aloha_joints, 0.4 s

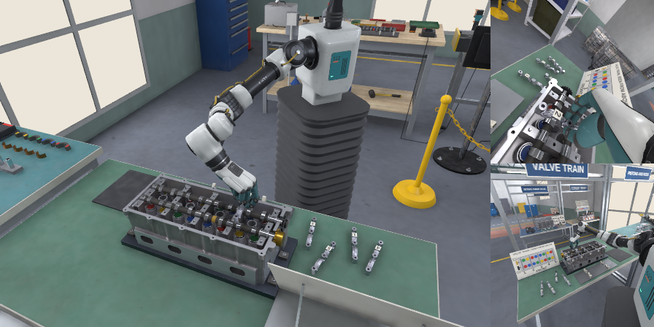R joints 29 63 74 90 -88 -57, 454 -539 206, 3 3 -100, 68 73 4, 12, tips 15 33 124, 24 60 125, 6 60 125, -9 40 60, -20 38 54. Torso joints 365. Base. Camera 1159 -775 853, -78 27 -57, 34 94 -3
[0.505, 1.091, 1.297, 1.577, -1.542, -0.987, 0.12, 0.015, 0.033, 0.124, 0.024, 0.060, 0.125, 0.006, 0.060, 0.125, -0.009, 0.040, 0.060, -0.020, 0.038, 0.054, 0.365, 0.000, 0.000, 0.000]

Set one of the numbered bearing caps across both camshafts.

[0.503, 1.092, 1.192, 1.571, -1.538, -1.090, 0.00, 0.016, 0.043, 0.121, 0.023, 0.054, 0.123, 0.006, 0.055, 0.123, -0.009, 0.040, 0.060, -0.020, 0.039, 0.055, 0.365, 0.000, 0.000, 0.000]
